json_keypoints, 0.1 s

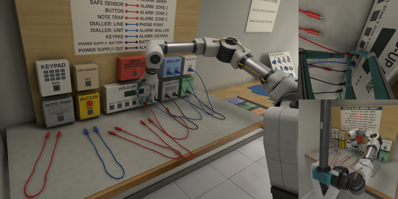R 729 40 51, 30 -12 -95, 88 -35 32, 16, tips 0 -19 167, 12 4 201, -8 8 201. Base. Camera -26 717 495, 67 -63 -39, -67 -74 5
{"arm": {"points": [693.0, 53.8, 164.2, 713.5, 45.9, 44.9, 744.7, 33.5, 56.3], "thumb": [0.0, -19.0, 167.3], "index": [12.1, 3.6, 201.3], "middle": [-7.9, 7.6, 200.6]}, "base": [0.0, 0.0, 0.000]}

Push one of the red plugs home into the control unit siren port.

{"arm": {"points": [698.3, 53.1, 164.0, 725.7, 42.4, 47.2, 743.3, 35.5, 53.7], "thumb": [0.0, -18.6, 167.5], "index": [0.6, 2.3, 198.1], "middle": [-1.7, 6.6, 198.6]}}
